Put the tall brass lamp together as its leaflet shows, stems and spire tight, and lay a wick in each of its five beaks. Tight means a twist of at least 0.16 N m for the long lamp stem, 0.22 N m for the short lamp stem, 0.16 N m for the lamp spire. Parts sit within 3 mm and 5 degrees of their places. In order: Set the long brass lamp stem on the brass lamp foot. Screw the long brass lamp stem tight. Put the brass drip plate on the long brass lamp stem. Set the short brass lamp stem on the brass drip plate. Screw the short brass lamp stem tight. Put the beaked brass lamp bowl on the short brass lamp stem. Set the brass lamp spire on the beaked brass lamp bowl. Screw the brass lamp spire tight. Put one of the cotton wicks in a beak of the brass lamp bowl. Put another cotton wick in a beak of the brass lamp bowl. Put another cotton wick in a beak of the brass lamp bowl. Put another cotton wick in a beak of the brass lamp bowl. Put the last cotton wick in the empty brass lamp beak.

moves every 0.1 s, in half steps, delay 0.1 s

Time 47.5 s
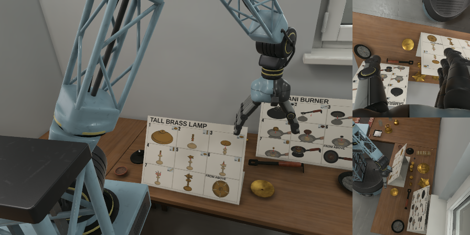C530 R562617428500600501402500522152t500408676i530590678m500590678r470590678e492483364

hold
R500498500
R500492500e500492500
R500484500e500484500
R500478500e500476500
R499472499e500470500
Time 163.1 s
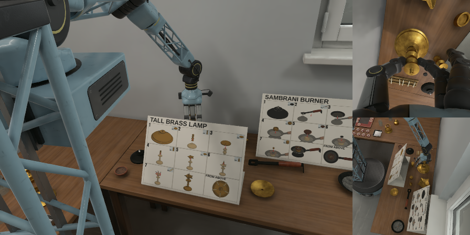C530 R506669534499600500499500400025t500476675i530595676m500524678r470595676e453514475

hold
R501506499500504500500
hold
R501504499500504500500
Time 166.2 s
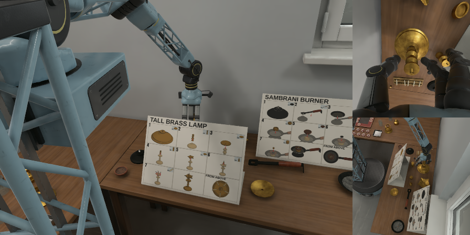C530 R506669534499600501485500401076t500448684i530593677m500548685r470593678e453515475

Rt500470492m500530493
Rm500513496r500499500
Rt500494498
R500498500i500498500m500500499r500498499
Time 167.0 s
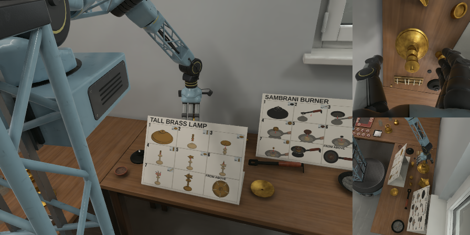C530 R506666534499600501485501401145t500414676i530583678m500583678r470583678e452513475

R504414499t500509500i500495500m500496500r500495500
R508408491t500506500i500496500m500496500r500496500
R520410483t500499500m500497500r500497500
R532416473497502500500t500500499
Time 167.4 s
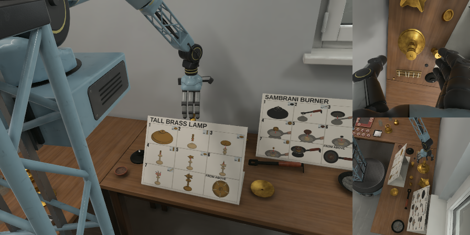C530 R507648533499600501485501401128t500424676i530574678m500575678r470575678e450497475

R546426459497504500500t500499500i500500499m500501500r500499500
R555434450499504499500t500504501i500497500m500498500r500497500
R562438443500504500500t500501500i500499500m500500499r500499500
R565440443499504501500t500503500i500499500m500499500r500499500
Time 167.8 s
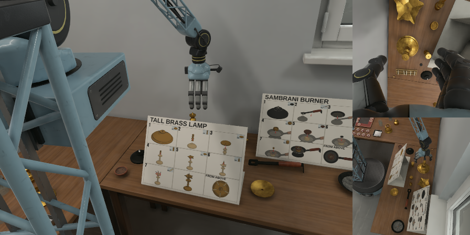C530 R517633524500600501482501402126t500424677i530572678m500573678r470572678e453482473

R568444440499506501500t500501499i500501500r500501500
R563448439
R563458433497504500500
R562468429497504500500t500499500e532468481
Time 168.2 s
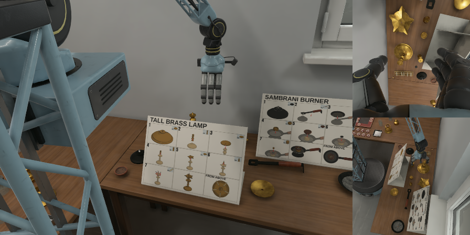C530 R531621511500600501479501402125t500425676i530573678m500573678r470573678e462469468

R560480422500506500500
R556490415
R553496412499504501500
R553500412497504500500
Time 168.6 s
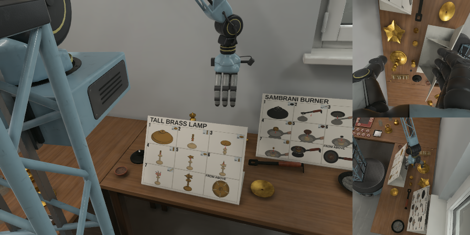C530 R543617494500600501476501403126t500424676i530573678m500573678r470573678e471462463

R555500413499504499500
R556500412500504500500
R558498408500504500500
R556498409499504501500
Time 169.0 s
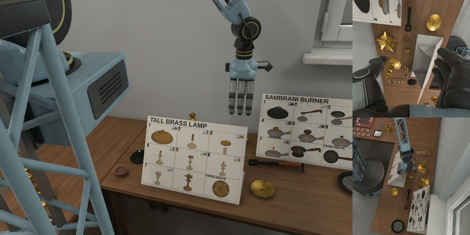C530 R555617475500600501473501404126t500424676i530573678m500573678r470573678e483459457

R555498411499504501500
R555500411500504500500
R555504411499504499500
R553510415499504499500
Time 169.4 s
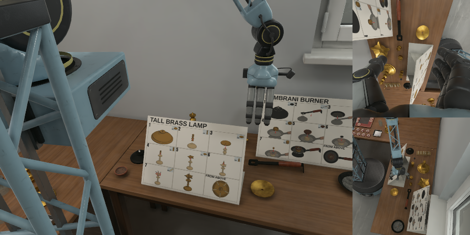C530 R567617456499600501471501404126t500424676i530573678m500573678r470573678e495456449

R542522426500504500500
R532536436500504500500
R522554452
R511570469
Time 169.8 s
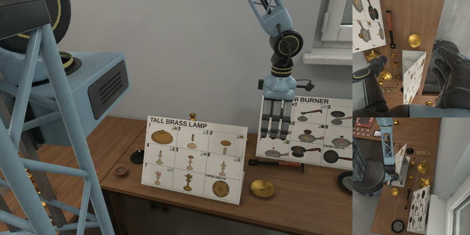C530 R575623441500600500468500405126t500424676i530573678m500573678r470573678e507459442

R500588483
R496598487
R491604492
R490606496
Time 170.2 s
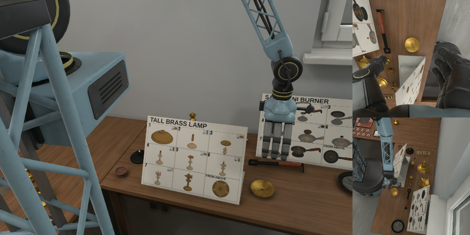C530 R576642437499600500468500405126t500424676i530573678m500573678r470573678e516471441

R489606500
R486602500
R486592500
R487578501
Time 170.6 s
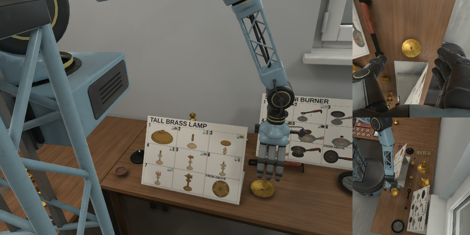C530 R573664437499600500468500405126t500424676i530573678m500573678r470573678e522489440

R490556501
R493536501
R497516500
hold
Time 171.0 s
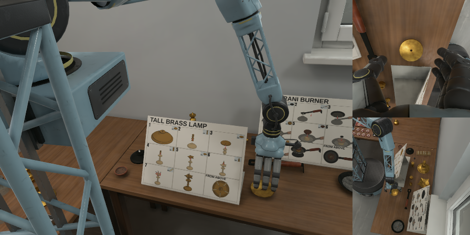C530 R571675437499600500468500405126t500424676i530573678m500573678r470573678e524500440

hold
R499504501t500502500i500498500r500499500
R497510503t500505500i500495500m500496500r500495500
R497520503t500505500i500495500e496520504
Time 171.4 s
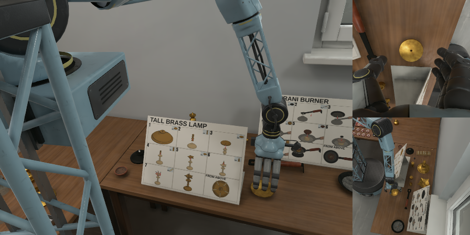C530 R571676437500600500468500405125t500425676i530572678m500573678r470572678e524501439

R496528501t500504500i500495500m500496500r500495500
R494538500i500496500m500496500r500495500
R497540503t500502500i500497500m500496500
R497548500t500503500m500496500r500498500
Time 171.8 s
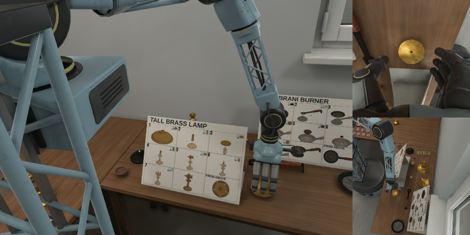C530 R570683438500600500468500405115t500429676i530566678m500568678r470566678e524506440

R497546500t500502500m500501500
R499542499t500504501i500496500m500498500r500497500
R501534499t500501500i500499500m500499500r500499500
R501524499t500502500i500499500m500499500r500499500
